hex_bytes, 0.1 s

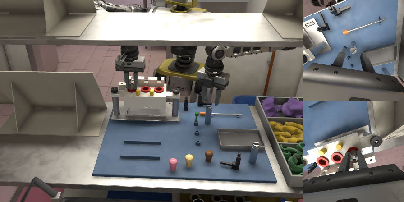R -90 602 1058, 0 100 0, -99 0 14, 23. L 221 630 983, 0 100 0, 83 0 -56, 44. Base. Camera 1637, -1 54 84, 100 2 0

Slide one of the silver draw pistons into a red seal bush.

800800800800800800A7E800800800800800800988800800800
